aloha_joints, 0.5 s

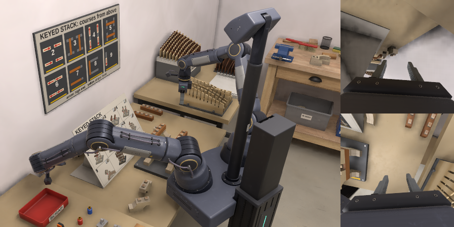R joints -1 38 5 82 -25 64 -28, 539 -204 199, 0 1 -100, 71 -70 0, 50. L joints 57 53 12 60 40 65 64, 548 519 119, 63 -56 -54, 66 75 -1, 58. Torso joints 534. Base. Camera -668 946 1105, 64 -57 -52, -63 -77 6
[1.000, 0.918, 0.207, 1.039, 0.691, 1.127, 1.113, 0.53, -0.019, 0.658, 0.087, 1.431, -0.441, 1.125, -0.494, 0.45, 0.534, 0.000, 0.000, 0.000]

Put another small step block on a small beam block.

[0.954, 1.055, 0.260, 0.939, 0.719, 1.158, 1.067, 0.53, -0.019, 0.658, 0.087, 1.432, -0.441, 1.125, -0.494, 0.45, 0.534, 0.000, 0.000, 0.000]
